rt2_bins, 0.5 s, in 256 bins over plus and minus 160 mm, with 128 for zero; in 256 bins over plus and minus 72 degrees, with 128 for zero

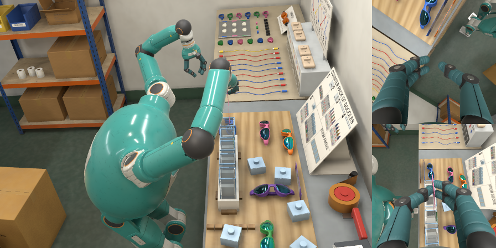R 377 90 381, 7 64 -76, 100 -1 8, 0, tips 0 -8 145, 12 6 146, -12 6 146. L 228 422 269, 18 0 -98, -85 -50 -16, 16, tips 0 17 145, 12 -16 146, -12 -16 147. Base. Camera 421 -1213 1220, -13 79 -60, 99 9 -11

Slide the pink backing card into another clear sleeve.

0 131 142 115 129 130 125 255 128 128 128 128 128 128 128 128 128 128 128 128 128 128 128 223 128 128 128 128 128 128 128 128 128 128 128 128
